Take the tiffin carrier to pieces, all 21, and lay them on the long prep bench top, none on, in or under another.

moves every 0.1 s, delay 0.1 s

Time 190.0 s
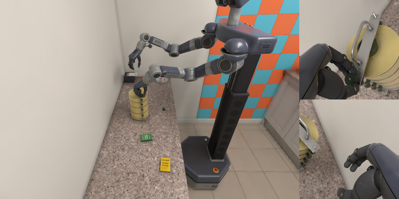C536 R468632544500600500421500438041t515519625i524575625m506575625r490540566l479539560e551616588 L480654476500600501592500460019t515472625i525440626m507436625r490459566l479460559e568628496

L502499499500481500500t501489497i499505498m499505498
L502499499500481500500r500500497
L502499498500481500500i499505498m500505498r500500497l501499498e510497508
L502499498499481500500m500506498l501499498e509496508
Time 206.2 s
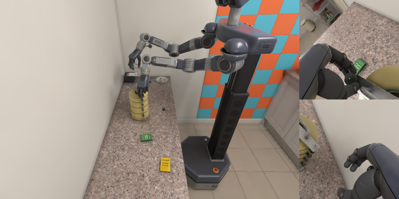C536 R468632544500600500421500438041t515519625i524575625m506575625r490540566l479539560e551616588 L481654476499600499522501598017t516470624i524440625m507436626r490457556l478459551e567614503

Lt500503500i500497500m500497500
Lt500504500i500496500m500496500
Lt499508500i500488499m500492499r500502503l500500503
Li499487499m500494499r500501503l500501503
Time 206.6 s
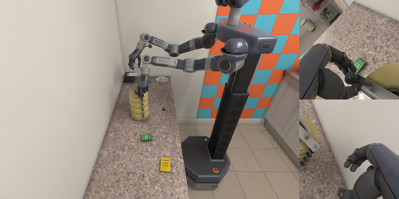C536 R468632544500600500421500438041t515519625i524575625m506575625r490540566l479539560e551616588 L482654476500600500522500598025t516474624i525435626m507431626r490457556l478459551e567614503

Li499493500r500502506l501502506
Li499499500r500501503l501502505
L501499499501501500500l500500503
L502499499501508500500i500502500r500500502l500500502
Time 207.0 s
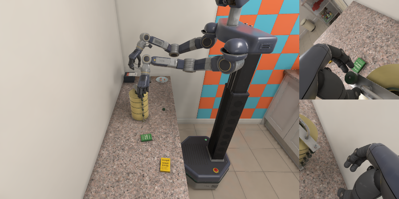C536 R468632544500600500421500438041t515519625i524575625m506575625r490540566l479539560e551616588 L482654476500600500522500597038t515479624i524426625m507426625r490459562l479461557e567614503

L503500499500516500500l500500502
L503500498500525500500r500500502
L501499498500532500500r500500502
L501499498500534501500r500500502e517510503
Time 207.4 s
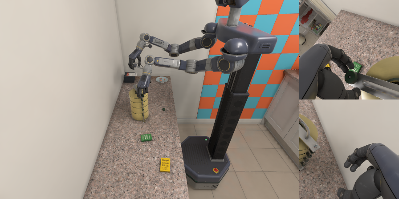C536 R468632544500600500421500438041t515519625i524575625m506575625r490540566l479539560e551616588 L482654476500600501545499589038t515480624i524427625m507426625r490459563l479461559e572618504

L501499498500534501500e514507503
L501500498500532501500r500501501e509505501
L501500499500531500500r500501501
L502499499499530500500
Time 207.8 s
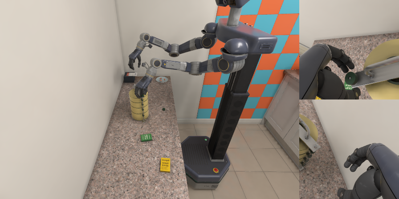C536 R468632544500600500421500438041t515519625i524575625m506575625r490540566l479539560e551616588 L482654476500600501586500551038t515480624i524427625m507426625r490460566l479461559e579622505

L502499498499529500500
L502499498500527500500
L501500499501526500500
L501500499500525501500
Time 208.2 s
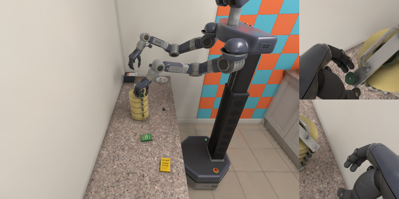C536 R468632544500600500421500438041t515519625i524575625m506575625r490540566l479539560e551616588 L482654476500600500599500510038t515480624i524427625m507426625r490460566l479461559e576624503

L501500499500524501500e487499494
L502499499500523500500
L502499499500520500500
L501500499500512500500
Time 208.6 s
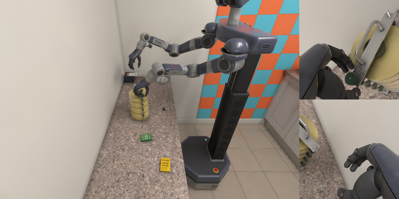C536 R468632544500600500421500438041t515519625i524575625m506575625r490540566l479539560e551616588 L482654476499600500597501474038t515480624i524427625m507426625r490460566l479461559e571624500

hold
hold
Lt500496500i500503500m500504500
Li500504500
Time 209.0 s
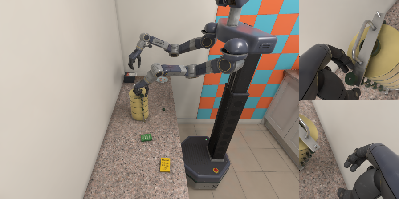C536 R468632544500600500421500438041t515519625i524575625m506575625r490540566l479539560e551616588 L482654476500600500595500468037t515480624i524427625m507426625r490460566l479461559e570624500

Lt500496500i500504500m500504500
Lt500496500i500504500m500504500
Li500504500m500504500
Lt500497500i500504500m500504500
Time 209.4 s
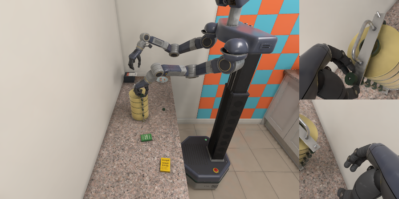C536 R468632544500600500421500438041t515519625i524575625m506575625r490540566l479539560e551616588 L482654476500600500595500468027t515474624i524433625m507432625r490460566l479461559e570624500

Lt500496500i500504500m500504500
Li500504500m500504500
Lt500496500i500504500m500505500
Lt500501500i500504500m499500500
